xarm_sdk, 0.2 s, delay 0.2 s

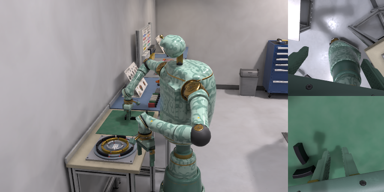R 269 -434 917, 0 0 -100, 47 88 0, 25. L 336 297 1024, 0 0 -100, 27 -96 0, 110. Base. Camera 634 1437 1804, -24 -91 -35, -96 26 -3
right.set_servo_cartesian([268.6, -434.2, 917.4, 179.7, 0.1, 151.7])
right.set_gripper_position(193)
left.set_servo_cartesian([336.4, 296.6, 1023.6, -180.0, 0.0, 15.7])
left.set_gripper_position(850)
base.move(0.0, 0.0, 0.0)

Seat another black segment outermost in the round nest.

right.set_servo_cartesian([232.8, -507.7, 916.7, 180.2, 0.1, 152.8])
left.set_servo_cartesian([336.6, 296.7, 1023.5, -179.9, -0.1, 15.7])
